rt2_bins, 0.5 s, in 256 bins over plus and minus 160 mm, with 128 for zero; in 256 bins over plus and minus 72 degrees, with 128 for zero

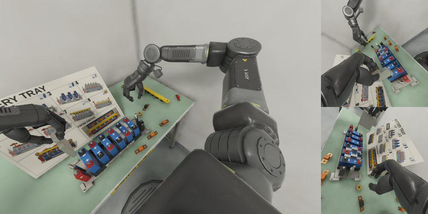R 457 -240 152, 0 0 -100, 34 94 0, 22, tips 15 28 125, 23 65 126, 6 65 125, -10 40 66, -21 39 59. L 390 69 225, 0 0 -100, -13 99 0, 7, tips 15 -36 124, 24 -58 125, 6 -58 125, -10 -43 56, -22 -41 51. Base. Head -42 45. Camera 85 -55 530, 48 -47 -74, -67 -74 4

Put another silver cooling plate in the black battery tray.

0 128 127 128 128 128 128 198 128 128 128 128 128 128 128 128 128 128 128 128 128 128 128 112 74 113 127 128 128 255 128 128 128 128 128 128 128 128 128 128 128 128 128 128 128 128 128 128 128 128
